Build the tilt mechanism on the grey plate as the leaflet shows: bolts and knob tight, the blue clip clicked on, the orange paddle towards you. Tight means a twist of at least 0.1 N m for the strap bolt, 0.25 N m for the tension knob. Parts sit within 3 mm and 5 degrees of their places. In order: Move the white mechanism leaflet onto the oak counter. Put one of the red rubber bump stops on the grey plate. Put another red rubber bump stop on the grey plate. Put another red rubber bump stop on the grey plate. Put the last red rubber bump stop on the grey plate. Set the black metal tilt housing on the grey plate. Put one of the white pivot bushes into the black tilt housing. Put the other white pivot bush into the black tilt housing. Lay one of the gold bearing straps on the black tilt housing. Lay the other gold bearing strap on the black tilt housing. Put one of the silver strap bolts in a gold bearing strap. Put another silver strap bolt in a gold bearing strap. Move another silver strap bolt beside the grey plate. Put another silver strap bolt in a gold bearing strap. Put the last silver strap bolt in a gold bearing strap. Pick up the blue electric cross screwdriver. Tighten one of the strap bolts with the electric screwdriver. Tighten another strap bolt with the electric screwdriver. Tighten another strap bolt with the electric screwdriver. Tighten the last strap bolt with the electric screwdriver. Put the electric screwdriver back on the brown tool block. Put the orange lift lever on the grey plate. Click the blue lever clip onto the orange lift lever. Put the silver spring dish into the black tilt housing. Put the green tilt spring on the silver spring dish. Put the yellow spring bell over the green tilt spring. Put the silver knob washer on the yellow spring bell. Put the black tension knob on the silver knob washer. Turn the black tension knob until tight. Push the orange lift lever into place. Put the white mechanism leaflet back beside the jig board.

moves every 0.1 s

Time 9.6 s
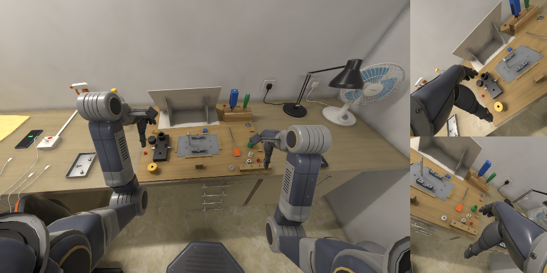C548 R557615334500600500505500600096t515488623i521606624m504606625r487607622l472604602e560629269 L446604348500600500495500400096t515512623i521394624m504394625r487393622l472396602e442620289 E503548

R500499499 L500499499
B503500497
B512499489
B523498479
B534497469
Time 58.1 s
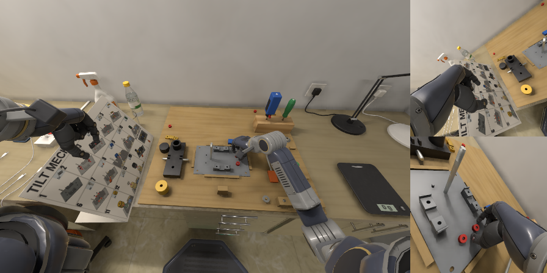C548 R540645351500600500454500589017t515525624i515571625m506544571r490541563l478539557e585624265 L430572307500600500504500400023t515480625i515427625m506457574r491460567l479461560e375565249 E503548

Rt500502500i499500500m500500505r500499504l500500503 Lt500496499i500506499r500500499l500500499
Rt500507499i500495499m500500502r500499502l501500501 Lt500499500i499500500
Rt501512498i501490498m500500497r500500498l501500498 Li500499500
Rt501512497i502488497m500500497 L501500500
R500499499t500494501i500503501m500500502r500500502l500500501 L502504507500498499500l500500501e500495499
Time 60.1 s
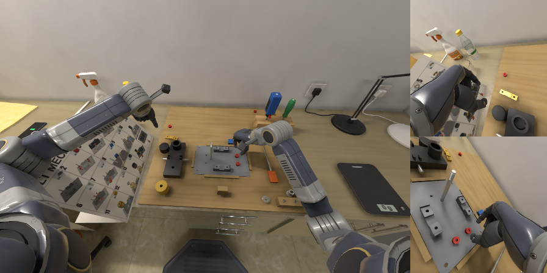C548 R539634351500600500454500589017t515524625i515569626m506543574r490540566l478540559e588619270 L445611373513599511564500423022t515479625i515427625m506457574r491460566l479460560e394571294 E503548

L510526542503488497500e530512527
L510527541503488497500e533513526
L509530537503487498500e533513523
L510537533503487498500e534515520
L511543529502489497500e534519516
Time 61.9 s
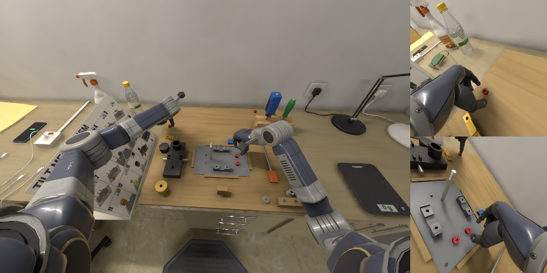C548 R539634351500600500454500589017t515524625i515569626m506543574r490540566l478540559e588620270 L451639400514597522584500446022t515479625i515427625m506457574r491460566l479460560e420583310 E503548

L496514506
L497516504
L500513502501501499500
L501507500
R499499498 L500502499500500500500
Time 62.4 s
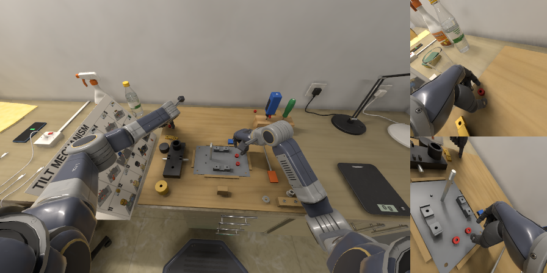C548 R539634351500600500454500589017t515524625i515569626m506543574r490540566l478540559e588620270 L450646402515596522584500446022t515479625i515427625m506457574r491460566l479460560e422586310 E503548

hold
hold
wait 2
Lt500494500i500504500
hold
hold
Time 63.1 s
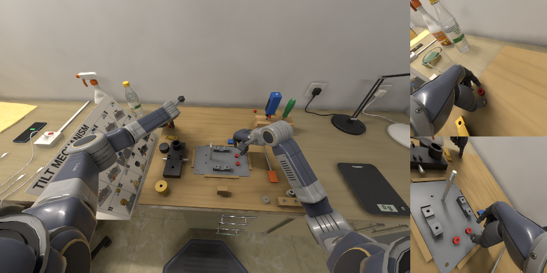C548 R539634351500600500454500589017t515524625i515569626m506543574r490540566l478540559e588620270 L450646402515597522584500446017t515476625i516430625m506457574r491460566l479460560e422586310 E503548

Lt500494499i499504500
Li499504500
Lt500495500i500504500
Li501505500
Lt500496500
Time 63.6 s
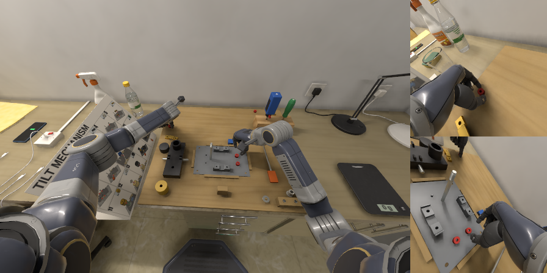C548 R539634351500600500454500589017t515524625i515569626m506543574r490540566l478540559e588620270 L450646402514597522584500446009t515471625i516435625m506457574r491460566l479460560e423586310 E503548

R500491499 L500499499t500495500i500504500
R500476499 Lt500494500i500505500
R500464500 L501497498
R500461499 L502493496t500496499i500503499l500500499
R500461499 L508489489500502500500t500491497i501508497m500500498r499500498l500500498
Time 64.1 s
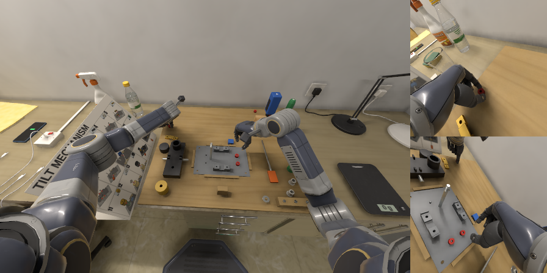C548 R539621351500600500454500589017t515524625i515569626m506543574r490540566l478540559e590614277 L451645401514597522584500446004t515467625i516439626m506457574r491460566l479460560e422585310 E503548

R500461499 L517486479500505500500t501487495i502512495m500500497r499500497l500500497e488497495
R500470499 L525485470500507500500t500492497i501507497m500500497e487497495
R500486499 L529485464500508500500t500494498i501506498m500500497r500500497l501500498e488498495
R500497499 L531487462500508500500t500492498i501507498m500500497r500500497l501499498
L532487462500509500500t501491497i501509498m500500497l501499498
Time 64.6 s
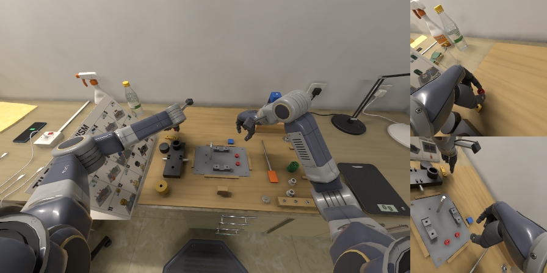C548 R539608351500600500454500589017t515524625i515569626m506543574r490540566l478540559e592607285 L464637386517596521577500436004t515466624i516439625m506456570r490460562l479460556e415584307 E503548

L533487461500509500500t501489497i501511497m500500497r500500497l500500498
L533487461499509500500t501488496i502512496m500500497l500500498e500498501
L532487461499509500500t501487496i502513496m500500497r500499497l500500498e503497503
L532487461499509500500m500500497l500499498e506498504
L533487461499509500500m500500497r500499498l500499498e509499505
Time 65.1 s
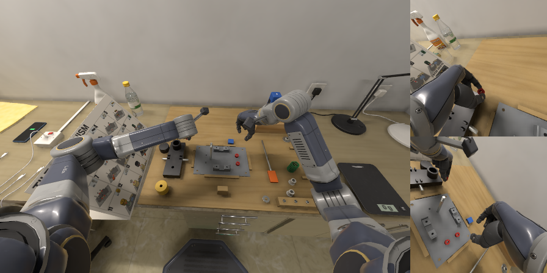C548 R539609351500600500454500589017t515524625i515569626m506543574r490540566l478540559e592607285 L481630365520596517565500424003t515466624i516440625m506456565r490459558l478459553e415584307 E503548

L533487462500509500500m500499498r500499499e512498507
L530494464500509500500e513501506
L527506467500509500500e513506504
L524520471499508500500t501489496i502511496r500499499e512512501
R499499499 L520531476499508500500t501493498i501507498e509516497
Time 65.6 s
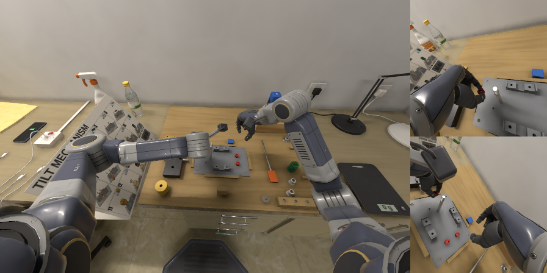C548 R539608351500600500454500589017t515524625i515569626m506543574r490540566l478540559e592607285 L497631347522597514552500415004t515466624i516440625m506455563r490458557l478459551e422586310 E503548

L514531482500507499500t501495498i501505498r500499500e506513496
L508523489500504499500m500500501e503510496
L503513494r500500501l501500501
L501505498t500494499m500500502
hold
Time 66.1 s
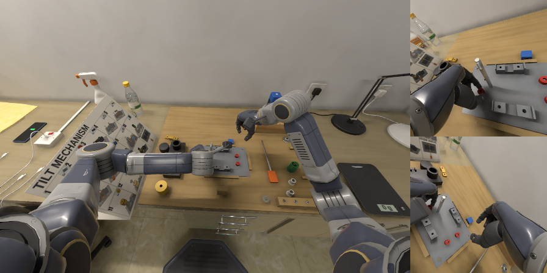C548 R539609351500600500454500589017t515524625i515569626m506543574r490540566l478540559e592607285 L501642341524596512546499411005t515467624i516439625m506455564r490458557l479459552e424592308 E503548

hold
hold
L499502499
L499505499
L500506499
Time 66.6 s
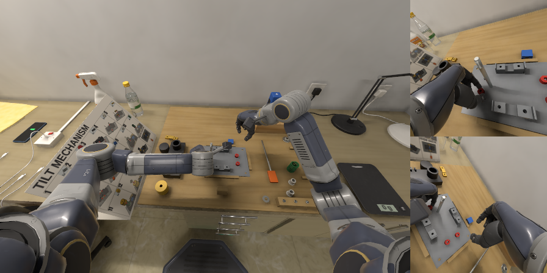C548 R539609351500600500454500589017t515524625i515569626m506543574r490540566l478540559e592607285 L501643341524596512546499411004t515467624i516439625m506455565r490458557l479459552e424592308 E503548

L500506499
hold
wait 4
L500500500
hold
hold
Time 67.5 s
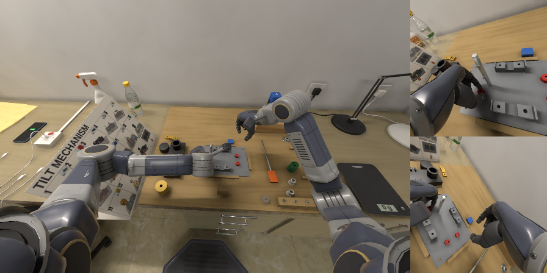C548 R539609351500600500454500589017t515524625i515569626m506543574r490540566l478540559e592607285 L502645342524596512546499411004t515467624i516439625m506455565r490458557l479459552e424593308 E503548

Lt501495499i501505499
L499501499t500498500i500502500
Lt500501500i500499500
Lt500502500i500498500
Lt500504500i500497500
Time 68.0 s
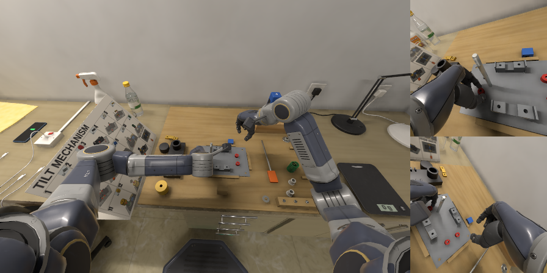C548 R539609351500600500454500589017t515524625i515569626m506543574r490540566l478540559e592607285 L501645342524596512546499411006t515467624i516437625m506455565r490458557l479459552e424593308 E503548

Lt500505500i500496500
Lt499509500i499496500m500502503r500501504l500502502
L500500499t499509500i499496500m500501505l501502503
Lt499509500i499496500m500499504l501502503
Li499496500m500499504r500500502l500501505
